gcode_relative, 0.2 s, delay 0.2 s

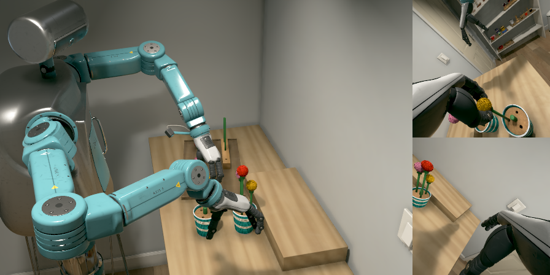R 436 -402 1123, 0 0 -100, 100 0 0, 96, tips 15 -12 123, 21 106 124, 4 106 125. L 451 -84 1058, 2 -5 -100, -39 92 -5, 26, tips 16 -25 124, 24 -65 125, 7 -67 125. Base. Camera 213 -1170 1849, 18 85 -50, 97 -22 -3

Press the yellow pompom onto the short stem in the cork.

T2 G91 G1 X0.6 Y-0.8 Z-3.0 A0.0 B0.0 C0.0 S10.4
